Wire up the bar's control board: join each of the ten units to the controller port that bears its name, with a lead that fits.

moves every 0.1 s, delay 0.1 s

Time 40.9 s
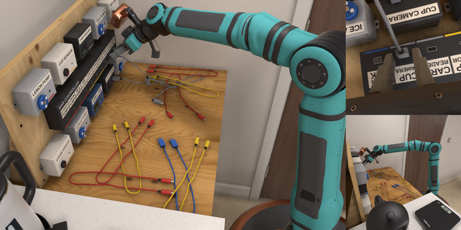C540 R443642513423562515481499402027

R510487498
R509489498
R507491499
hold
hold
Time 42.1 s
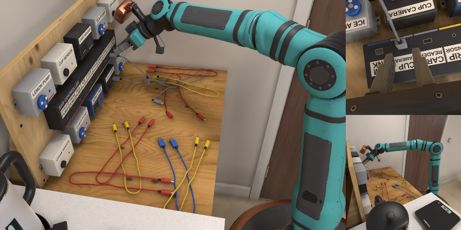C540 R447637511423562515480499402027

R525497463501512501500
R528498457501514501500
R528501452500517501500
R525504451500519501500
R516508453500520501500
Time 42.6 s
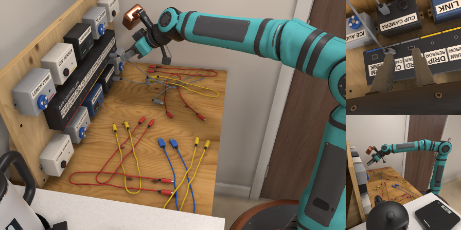C540 R455637498426561528465500406027

R507511457501519501500
R499513461501518501500
R495515464500517500500
R493514466500517500500
R492516466500518500500
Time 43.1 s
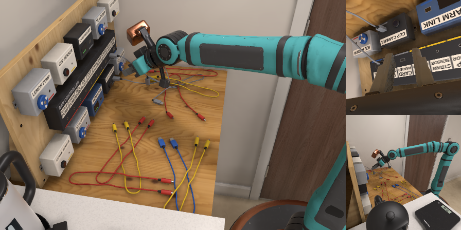C540 R458642482434560546443500418027

R491516466500518501500
R491518464500519501500
R491519462501520501500
R490519460501521501500
R490520459501522501500
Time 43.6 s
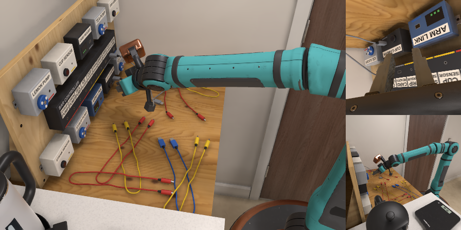C540 R455649468447560560425499434027

R490520458501522501500
R490521458500522500500
R491526463500521500500
R491532472500518500500
R493536484500513500500
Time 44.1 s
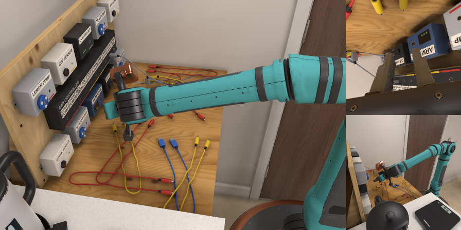C540 R451657453466559573409499458027

R494536496
R497531504
R498524507
R499516506
hold
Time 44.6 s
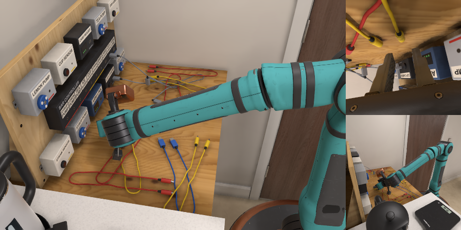C540 R448670450474559576405499468027

R500503501
hold
hold
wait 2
R501500500500501500500
R500502501
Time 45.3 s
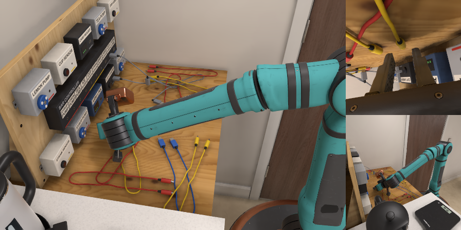C540 R448673451474559576405499468027

R500504503
R500506504500501500500
R500508504
R500508503
R500507502
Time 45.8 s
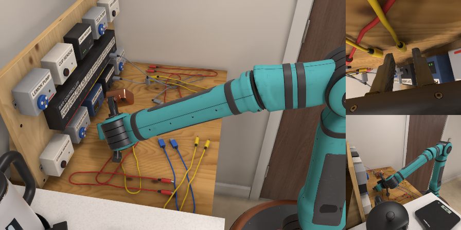C540 R447675452475559577405500470027

R500505501
hold
hold
hold
R501499499499500500473
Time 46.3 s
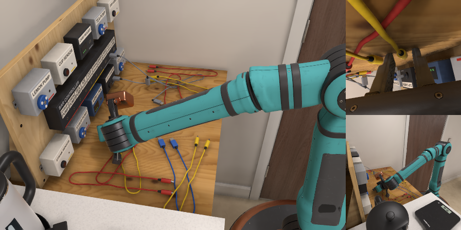C540 R447677453475559577405500470027

hold
hold
hold
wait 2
R501493500
R501486499
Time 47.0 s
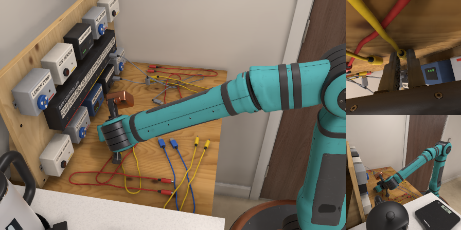C540 R447678453476560576405499470012

R501477498500499500500
R501471495501497500500
R500472489500492500500
R499477481500486501500
R499484475500482501500
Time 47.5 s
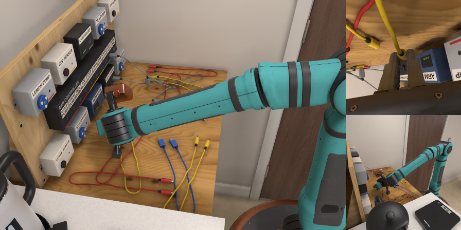C540 R447670451473560575406500466012

R500490472500479501500
R500494471500479500500
R500495471499478500500
R499495470499478500500
R500496470499478500500
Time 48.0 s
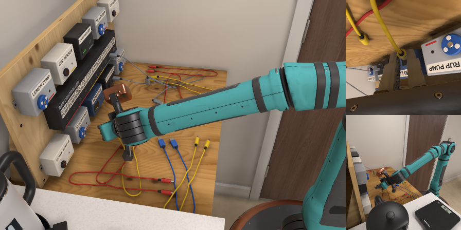C540 R446666441454560565418500442012

R499496469499478500500
R499497469499478500500
R496498470499479500500
R494499471499479500500
R491500472500479500500
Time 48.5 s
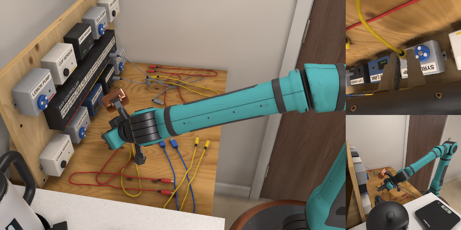C540 R445665430438561549438499422012

R489501472500478500500
R488501474500479500500
R487501475499480501500
R487501478499483501500
R487500481500484501500
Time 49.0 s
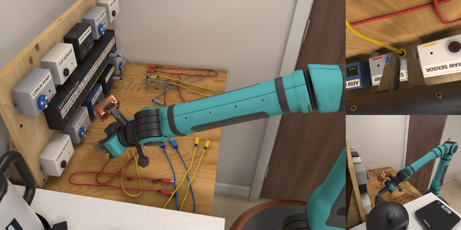C540 R440667420427561530461499408012

R487500483500486501500
R486500485500487500500
R483501490500490500500
R479500494500493500500
R479499498
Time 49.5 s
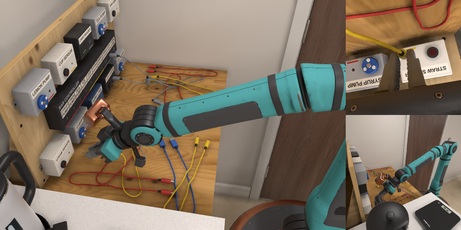C540 R435667414423561517478499403012

R482498500
R489498501500499501500
hold
hold
hold
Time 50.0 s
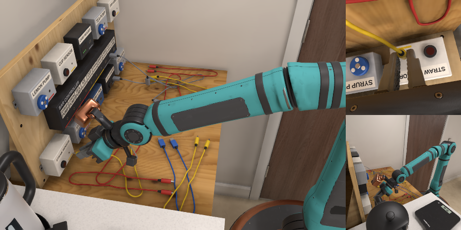C540 R429667414422561515480499402012

hold
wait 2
R500499500
R499499500
R498500500
R497500500500499501500
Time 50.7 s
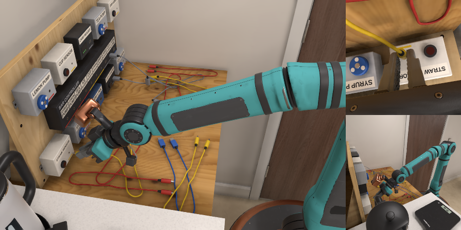C540 R428667414422561515480499402012

R496500500
R496499501
R497499501501500501500
R498499500
hold
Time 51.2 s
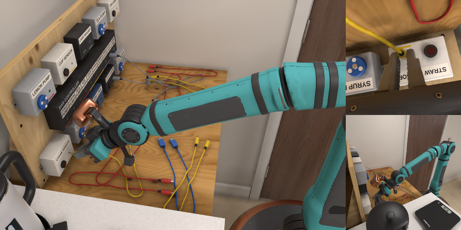C540 R427668414421560515481499402012

hold
hold
hold
R500499501
R500499501500500501500
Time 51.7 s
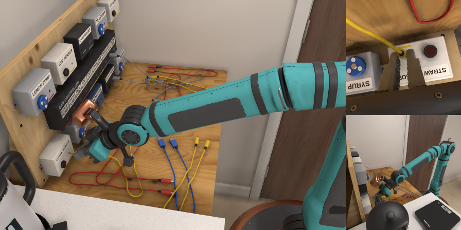C540 R426668414421560515481500402012

R500498501
R500498501
hold
hold
hold
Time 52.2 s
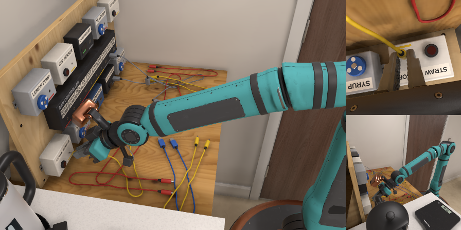C540 R426668415421559515481500402012

hold
R500499500
R498499500
R497499500
R496499501
R497499501
R497499501
hold
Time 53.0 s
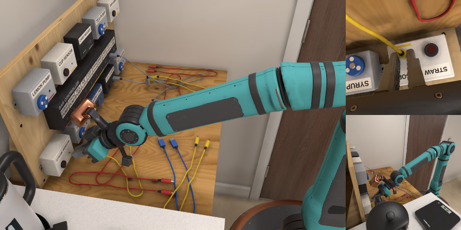C540 R425667415421559515481500402012

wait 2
R499499500
hold
R498499501
R497499501
R495499501
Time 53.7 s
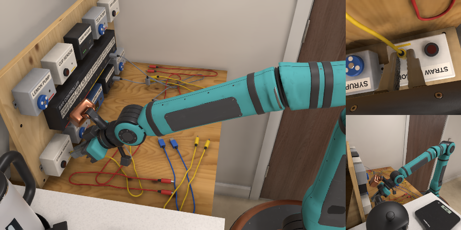C540 R424667415421559515481499402012

R494499501
R493499501
R493500501
R494500501
R495500501
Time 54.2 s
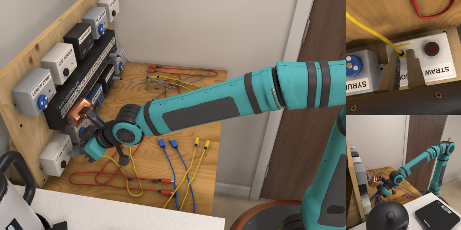C540 R423667415421559515481499402012

R494500501
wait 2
R495500501
R496500501
R497500501
R499499500
R500499500
R501499500
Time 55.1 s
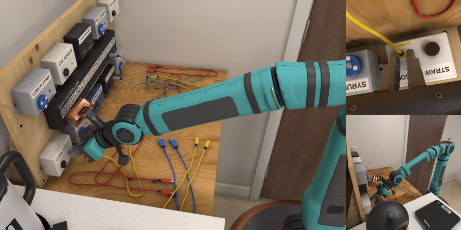C540 R423667415421559515481500402012

R502499500
hold
hold
R502499500
hold
R502499500500500500514
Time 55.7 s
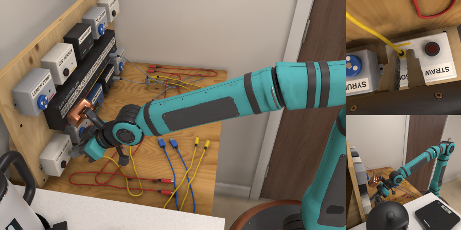C540 R423667415421559515481500402012

R502499500500500500510
hold
hold
R502498499
R504496499
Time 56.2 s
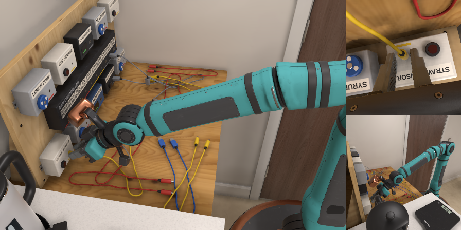C540 R423668415421559515481499402022

R506493498
R509489498
R510487498
R511486498
R509488498
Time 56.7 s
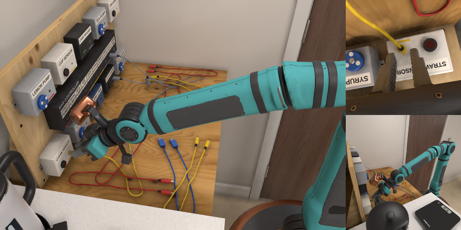C540 R426665415421559515481499402022

R508490499
hold
R504495499
hold
hold
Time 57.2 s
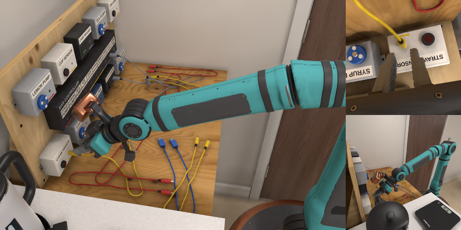C540 R428662414421559515481499402022

hold
R504497503500502500500
R508495506500504500500
R514492510500508500500
R518490513500510500500
R523488516500513500500
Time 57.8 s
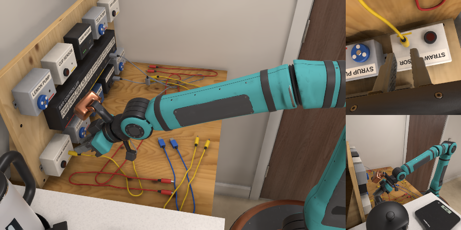C540 R429661415421559518478499402022

R526487519500515499500
R529486522500517499500
R529487524500519499500
R528491525500520500500
R526494525500520500500
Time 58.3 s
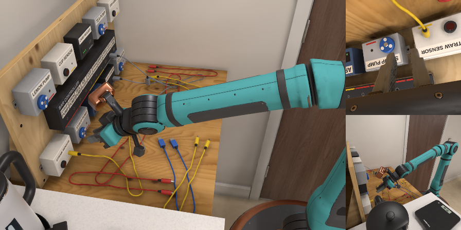C540 R439657423427560532460499408022

R523498525501520500500
R521501526501520500500
R519504526501520500500
R518506525501520500500
R517508525500520500500
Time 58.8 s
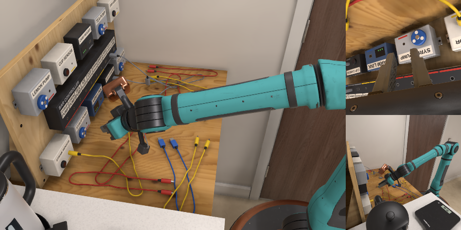C540 R448657432437560550438499422022

R517508525500520500500
R516508525500520500500
R516508525501520500500
R516509524501520500500
R515511524501520500500
